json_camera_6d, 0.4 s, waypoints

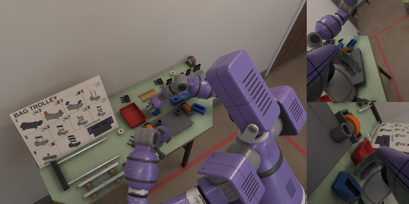R 8 29 1483, -29 31 91, -77 48 -41, 47, tips 15 16 124, 24 78 125, 6 78 126, -10 40 66. L 31 185 1178, -12 56 82, -66 57 -48, 56, tips 15 -11 124, 24 -82 125, 6 -83 125, -10 -40 66. Base. Camera 1223, 3 -61 -79
{"right": {"position": [0.008, 0.029, 1.483], "rotation": [0.563, 0.821, -0.099, -0.774, 0.481, -0.412], "gripper": 0.047, "thumb": [0.015, 0.016, 0.124], "index": [0.024, 0.078, 0.125], "middle": [0.006, 0.078, 0.126], "ring": [-0.010, 0.040, 0.066]}, "left": {"position": [0.031, 0.185, 1.178], "rotation": [0.738, 0.601, -0.306, -0.664, 0.570, -0.484], "gripper": 0.056, "thumb": [0.015, -0.011, 0.124], "index": [0.024, -0.082, 0.125], "middle": [0.006, -0.083, 0.125], "ring": [-0.010, -0.040, 0.066]}, "base": [0.000, 0.000, 0.000]}

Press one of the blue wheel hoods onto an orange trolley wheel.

{"right": {"position": [0.003, 0.035, 1.500], "rotation": [0.562, 0.822, -0.096, -0.774, 0.481, -0.412], "gripper": 0.057, "thumb": [0.015, 0.011, 0.124], "index": [0.024, 0.082, 0.125], "middle": [0.006, 0.083, 0.125], "ring": [-0.010, 0.040, 0.066]}, "left": {"position": [0.031, 0.185, 1.178], "rotation": [0.738, 0.601, -0.306, -0.664, 0.570, -0.484], "gripper": 0.057, "thumb": [0.015, -0.011, 0.124], "index": [0.024, -0.083, 0.125], "middle": [0.006, -0.083, 0.125], "ring": [-0.010, -0.040, 0.066]}, "base": [0.000, 0.000, 0.000]}
